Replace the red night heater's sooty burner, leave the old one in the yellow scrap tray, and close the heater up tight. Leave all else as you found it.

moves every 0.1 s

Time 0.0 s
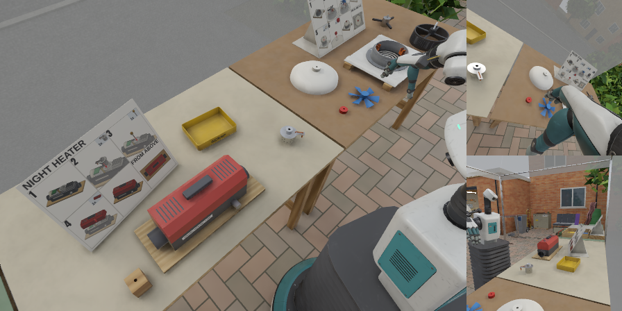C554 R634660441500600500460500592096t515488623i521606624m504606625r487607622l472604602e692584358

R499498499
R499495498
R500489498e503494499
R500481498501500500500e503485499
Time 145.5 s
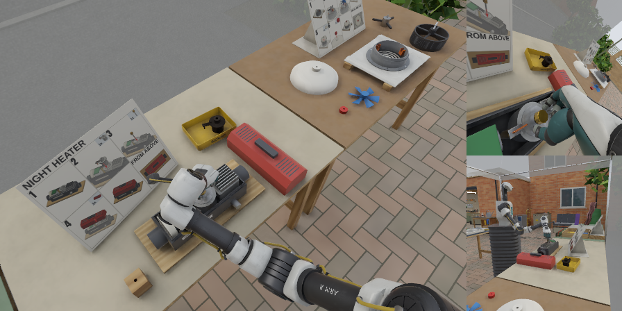C554 R473698364500600499511501599021t516521624i515572625m507543568r490541559l478540554e530681295

R499498499500447501500m500500505
R499498499500447501500r500500504l500500503
R500498498500447501500m500500502r500500502
R500497498500447501500r500500502l500500502
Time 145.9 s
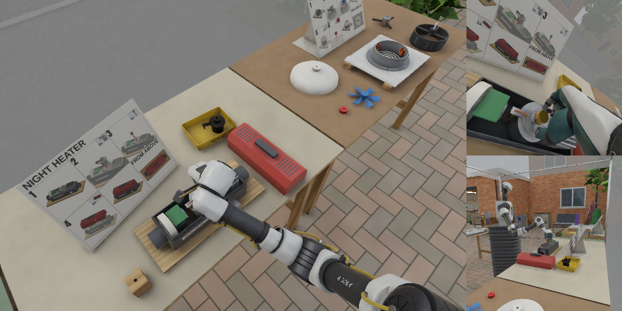C554 R473699364500600500440500580021t515521624i515572625m507543573r490541564l479539558e549682305

R500497499500447501500
R500498499499447500500r500499501l500500501
R501498500499448500500
R500497500499450501500
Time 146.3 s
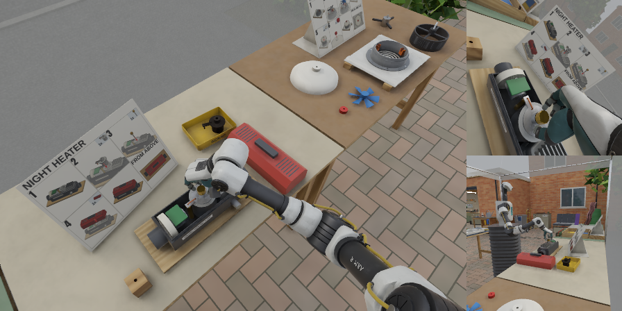C554 R473699364501600500402501517021t515521624i515572625m507543574r490540566l478539559e559673318

R500497500499450501500
R500497499499451501500
R500497499499451500500
R501497499500453500500
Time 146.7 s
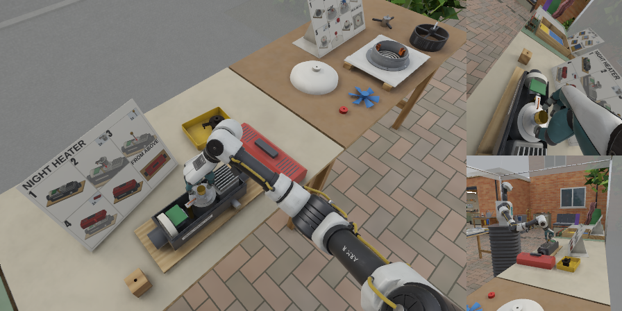C554 R473698365501600500413501451021t515521624i515572625m507543574r490540566l478539559e547664323

R500497498500456500500t500505500i500495500
R501497498500466500500
R501497497500476500500i500495500
R502498498500487499500t499504500i500495500
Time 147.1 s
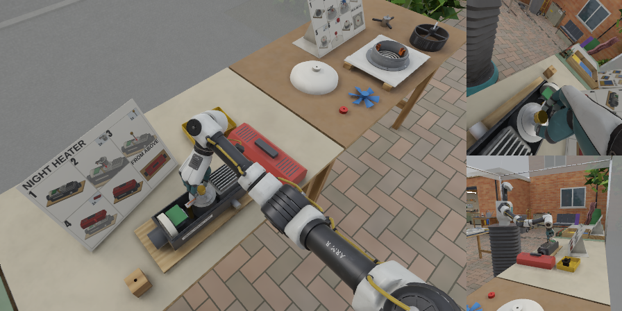C554 R473698365500600500448500415015t516526624i515568625m507543574r490540566l478539559e529653323

R502498498500495499500t499504500i500495500
Rt500499500i500497500
R502498498501505500500t501505498i501494498
R502498498501517500500t501513496i502486495m500500497r500501498l501500498
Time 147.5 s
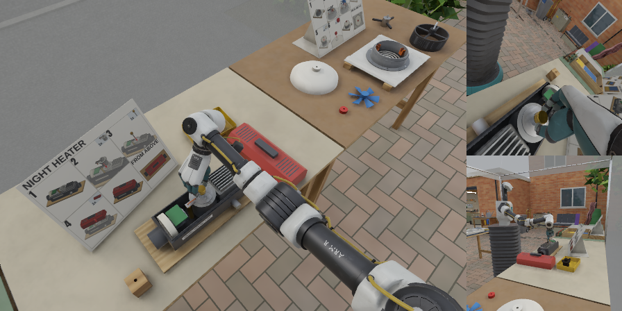C554 R473698364500600500450500414013t515526624i515565626m507543574r490540566l478539559e528652323

R502498499500530500500t502521494i503481493r500500497
R502498499500540500500m500500497r500500497l501501497
R502498498500545500500m500500497r500500497
R501498497500549501500t503518495m500500497r500500497l500500498
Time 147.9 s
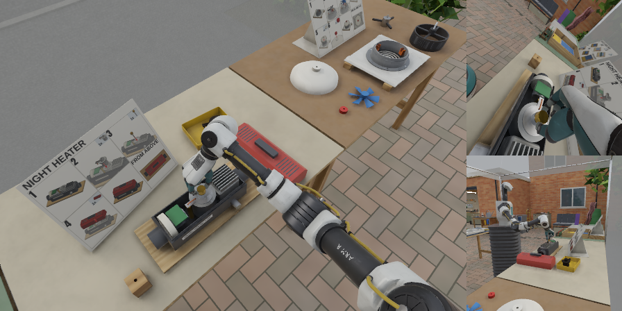C554 R473698364501600500414501449010t514529624i515565625m507543570r490540562l479540556e547664324

R500498498500550501500i503481494m500500497r500500497l500500498
R500498498500551501500m500500497r500500497l500500498
R500498498500552500500
R500498498500554500500m500500497r500501497l500501498
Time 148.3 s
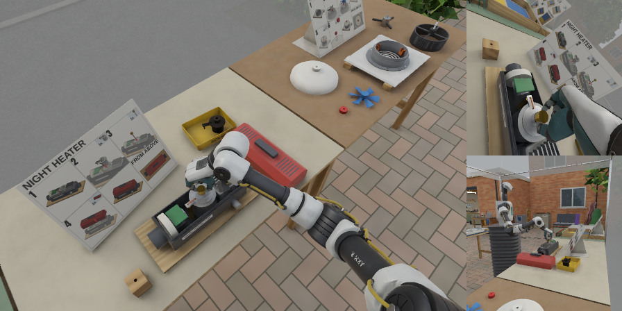C554 R473698364501600499401501516010t514529624i515565625m507543566r490540559l479540554e560672319

R500498498501557500500
R500498498501558500500
R500499498501558500500t503517495m500501498r500501499l500501498
R500499499501557500500
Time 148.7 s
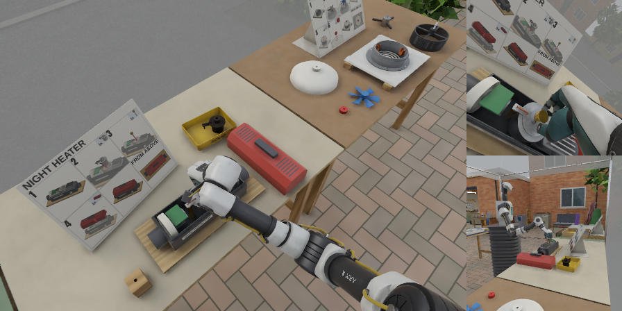C554 R473698364500600499442500582010t515529624i515565625m507543564r490541557l478541552e549682305

R500499499501557500500
R500499499500558499500m500501499r499501499
R500499498500557499500
R500498498500554499500
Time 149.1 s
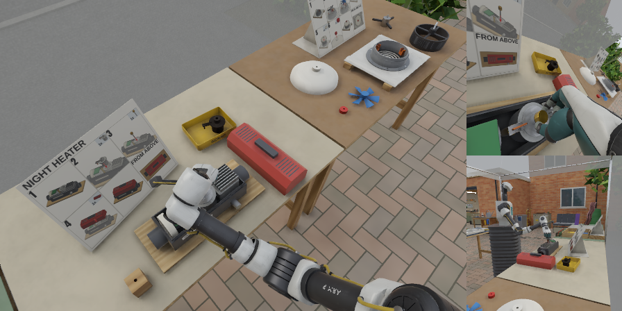C554 R473698364499600499518501598011t516529624i515565625m507545562r490542556l478542551e529680295

R500498498501548499500
R500498498501539499500
R500498497500528499500
R500498497500516500500
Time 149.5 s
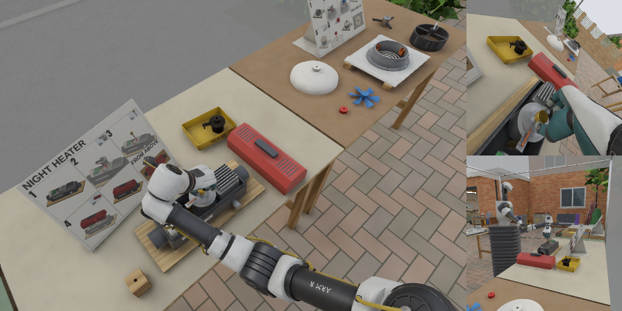C554 R473698364500600500567500574011t516529624i515565625m507545562r490542556l478542551e516670296

hold
hold
Rt501515496i503483495r500501500
R500498498500498500500t500506498i501493498
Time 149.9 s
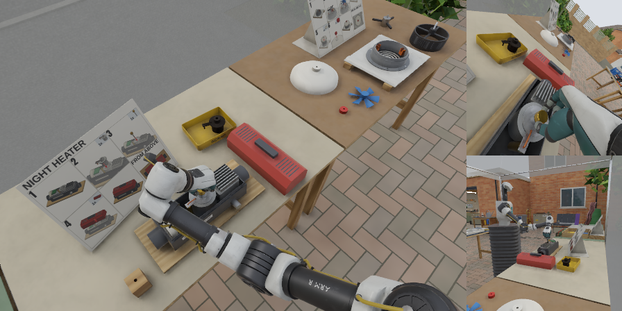C554 R473698364500600501571500570011t516529624i515565625m507545562r490542556l478542551e515669296

R501498498500482500500t500499500i500501500r500499500
R501499499500463500500t500497500i500502500r500499500
R502499499500451500500t499495500i500504500
R501498499500448500500t499493500i500505500m500499504r500500503l500499503
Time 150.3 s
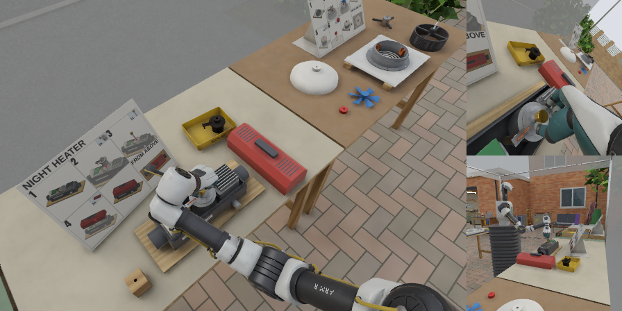C554 R473698364500600500536500593015t516526624i515569626m507545562r490542556l478542551e524677295

R501498499500447500500t499495500m500498507r500499503
R501498499500446500500i500501500m499499509r500499507l501498506
R501498499500446501500l500499503
R500498499500447501500m500500505r500500503
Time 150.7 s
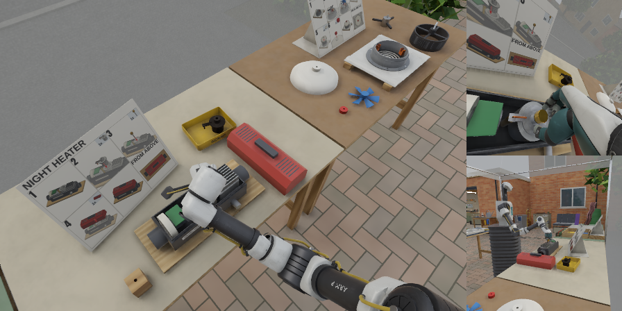C554 R473698364500600500463500593021t515522624i515572626m506543571r490541562l478540556e543683300

R500498499500447501500m500500502r500500502l500500502
R500498499499447500500m500500502r500500502
R501498499499447500500
R501498499499448501500r500500502l500500502
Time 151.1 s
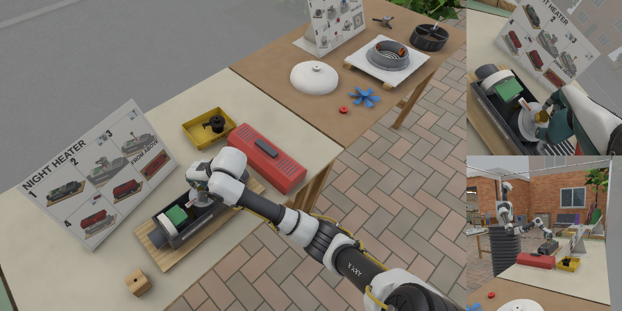C554 R473699364501600500409501542021t515521624i515572626m506543573r490541565l478540558e558676314

R501498500499449501500
R500497500499450501500
R499497500499451501500l501499501
R499497500499451500500
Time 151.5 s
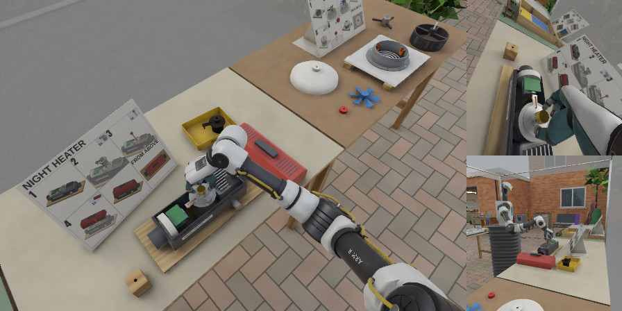C554 R473699364501600500404501473021t515521624i515572626m506543574r490541566l478539559e554667323

R499498500499452500500
R500498499500456500500t500502500i500497500
R501498498500463500500t500504500i500494500
R501497497500471500500t500504500
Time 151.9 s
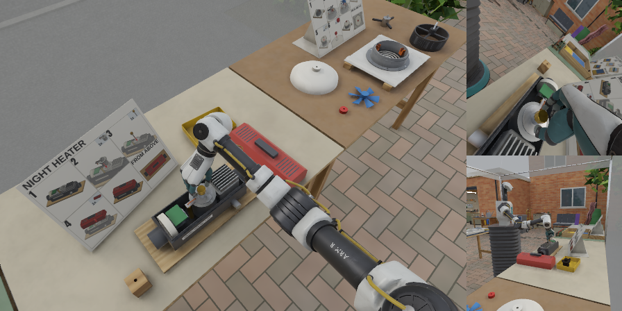C554 R473699365500600500437500422018t515523624i515570626m506543574r490541566l479539560e534656323

R501497497500482500500t500504500i500494500
R501497498501491500500t499503500i500494500
R502497498t500503500i501494500
R502497498500501500500t500503499i501494498
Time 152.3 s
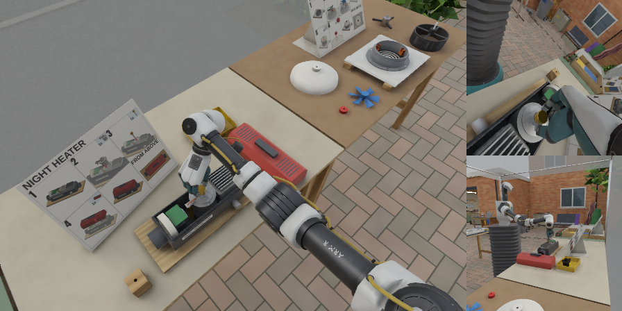C554 R473698364500600500452500412013t515526624i515565626m506543574r490541566l479539560e527651323

R502498499500511500500t501511497i502487496m500500498r500500497l500500498
R502498499500523500500t502518495i503481493m500500497
R502498499501535500500t502519495i503480493m500500497r500500497l501500497
R502498499500544500500t502519495i503480493m500500497r500500497l501501497
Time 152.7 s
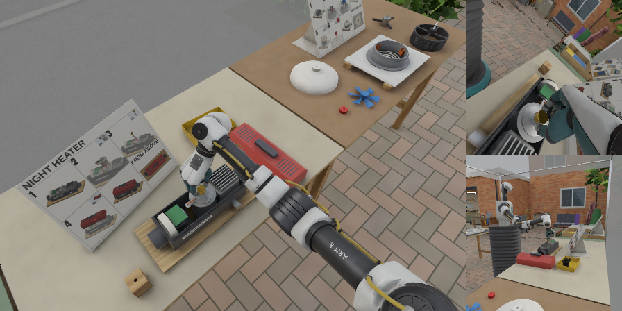C554 R473699364500600500429500429011t515528624i515564626m506543571r490541563l479539558e538659324

R502498498500548500500m500500497
R501498498500550500500t503518495i503479493m500500497r500500497l500500498
R501498498500551500500m500500497r500500497l500500498
R501498498500551501500
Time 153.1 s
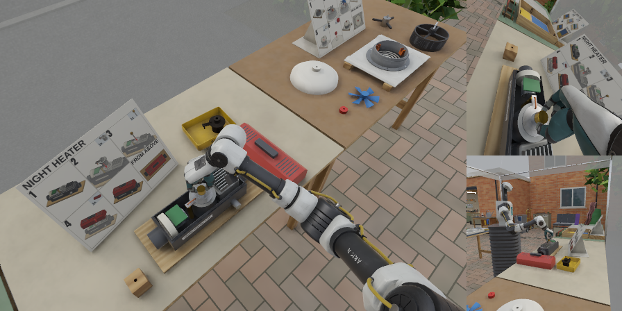C554 R473698364501600500400501490010t514529624i515564626m506544568r490540560l479539555e557669322

R501498498501553501500t505518495m500500497r500501497l500501498
R501498498501555500500
R501499498500557500500m500500497r500501498l500501498
R500499498500557500500
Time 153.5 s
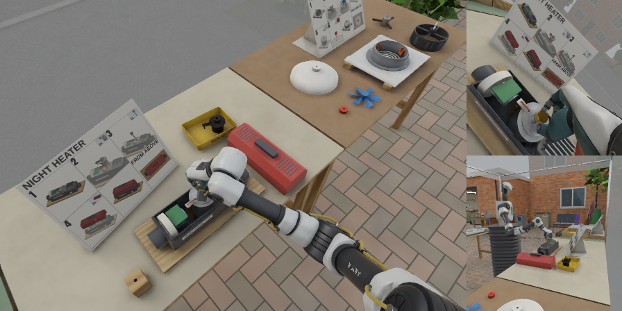C554 R473698365500600499421500561010t515529624i515564626m507544565r490541557l479540552e556679311

R501499498501557500500
R501499498501558499500m500501499r499501499l500501499
R500499498500557499500
R500499498500558499500
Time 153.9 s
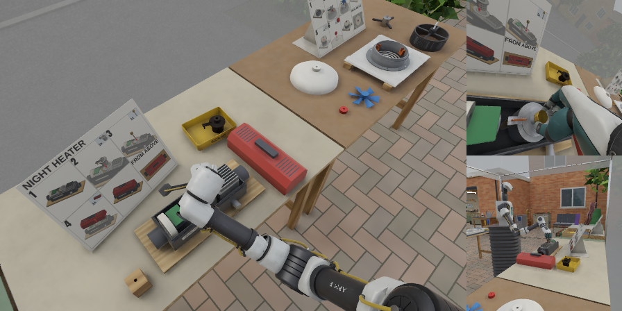C554 R473698365499600499489501599011t516528624i515564626m507544563r490542556l478542551e536682297

R501499497501555499500
R500499497501552499500
R500499497500544499500
R500498498500533500500
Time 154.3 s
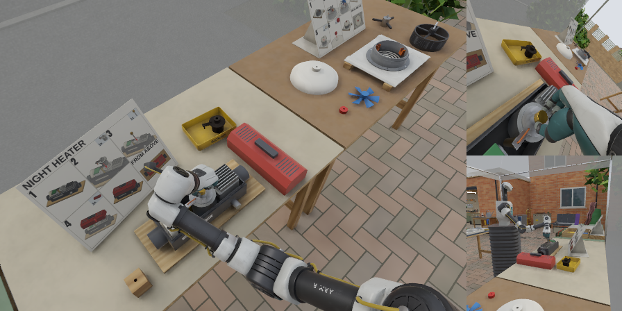C554 R473699364500600500557500582011t516528624i515564626m507545563r489542556l478542551e519673295

R500498498500521500500
R500498498500511500500
hold
Rt501518494r500501500
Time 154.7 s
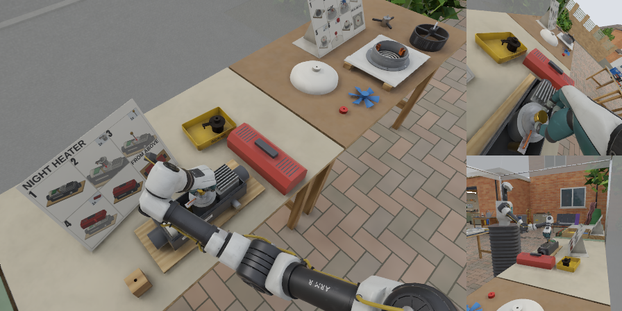C554 R473699364500600500572500570011t516528624i515564626m507545563r490543556l478542551e515669296

hold
Rt501511497i502487496
Rt500502500i500498500r500499500
R500498498500493500500t500498500i500502500
R501498498500476500500t500496500i500503500
R502499498500459500500t500492500i500507499m500500502r500500501l500499501
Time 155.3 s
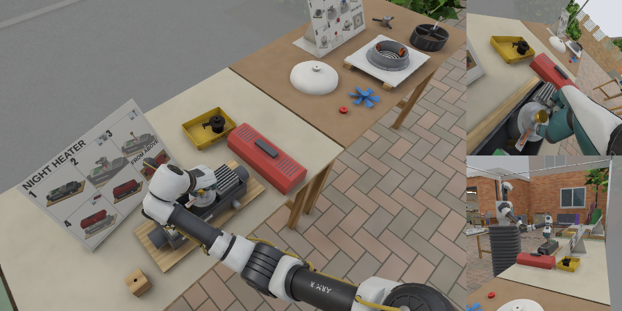C554 R473699364500600500555500583016t516525624i515568626m507545563r490542556l478542551e518672296

R502499499500450500500t500495500m500497504r500499502
R501498499501447501500m500498507r500499506l501498505
R501497500501447501500t499500500i500501500m500499507r500499505l501499504
R501498500500448500500i500499500m500501506l501498504
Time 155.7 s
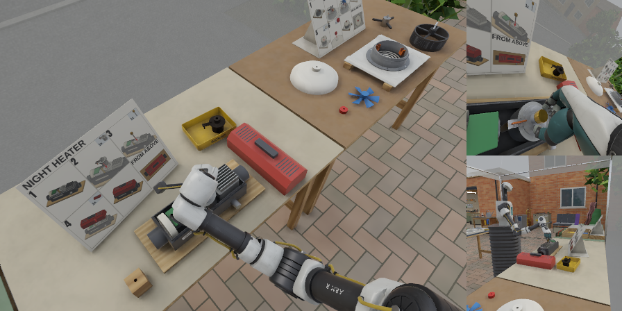C554 R473699364500600500484500599021t515521624i515573625m507542570r490541562l479540555e535682296

R500498500500447500500m500501504r500500502l500499504
R500498499500447501500r500500502l500500504
R501498498500446501500m500501502r500500502
R501498498499447500500r500500502
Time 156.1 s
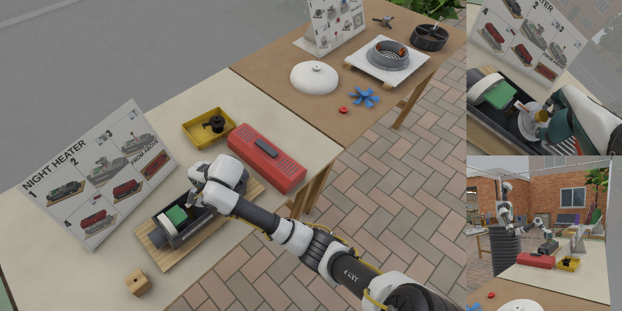C554 R473699364501600501421500561021t515522624i515572625m507543574r490541564l478539559e554681308

R500498499499447500500r500500502
R500497500499448501500
R500497500499449501500
R500497500499450501500
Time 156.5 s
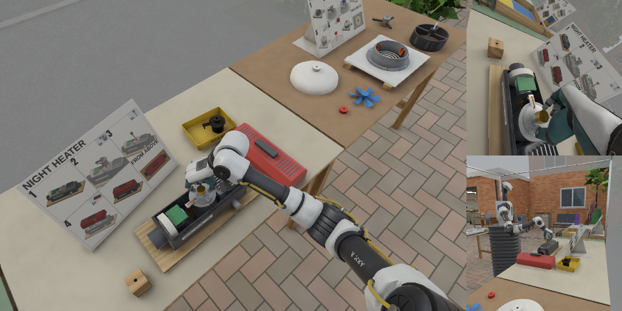C554 R473699364501600501400501493021t515522624i515572625m507544574r490541566l479539560e559670320

R500498500499451500500
R501498500499451500500
R500498500499452500500
R500497499500457500500
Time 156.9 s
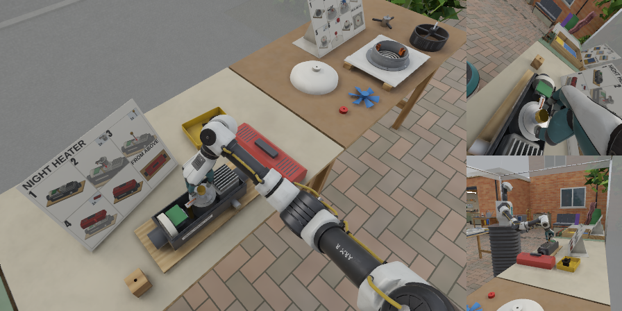C554 R473699365500600500427500432021t515522624i515572625m507544574r490541566l479539560e542661324

R500497497500465500500
R501497497500474500500
R502498498500486500500
hold
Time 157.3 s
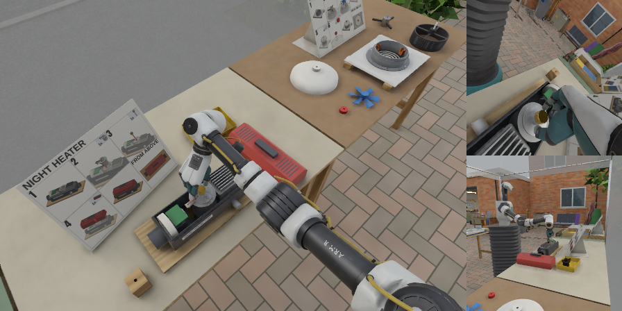C554 R473699365500600499451499413021t515522624i515572625m507544574r490541566l479539560e527651323

hold
hold
R500498497t500505500i500495500
hold
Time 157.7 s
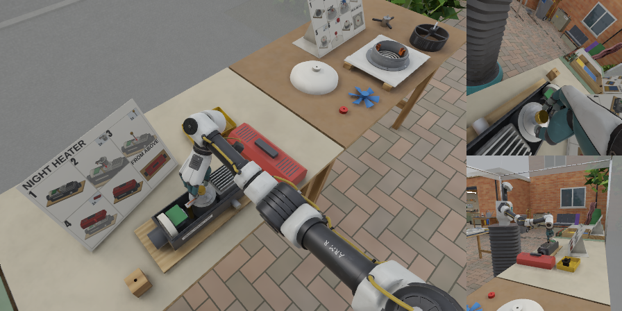C554 R473699365500600500451500413020t515522624i515571625m507544574r490541566l479539560e527651323

Ri500495500
Rt500504500i500495500
Rt500504500i500495500
Rt500499500i501494500
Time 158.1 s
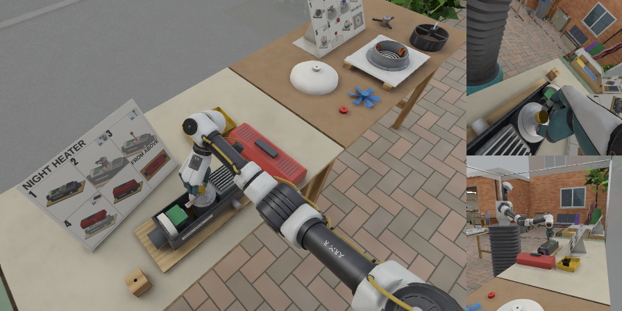C554 R473699364500600500451500413013t515527625i515566626m507544574r490541566l479539560e527651323

Rt500505498i501493498m500500499
Rt501514496i502486495m500500497r500500498l500500498
Rt502523493i503479492r500500497l501500497
Rt503523493i504479492m500500497
R502497499501503500500i504479492m500500497r500500497l501501497
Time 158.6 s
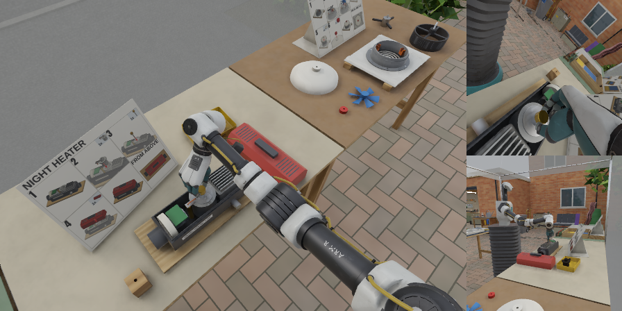C554 R473699364500600500451500413011t515528624i516564625m507544571r490541563l479539557e527651323

R501497499501513500500m500500497r500500497
R502498499500525500500i503478492m500500497l500500498
R502498499500536500500m500500497r500500497l500500498
R502498499500543500500
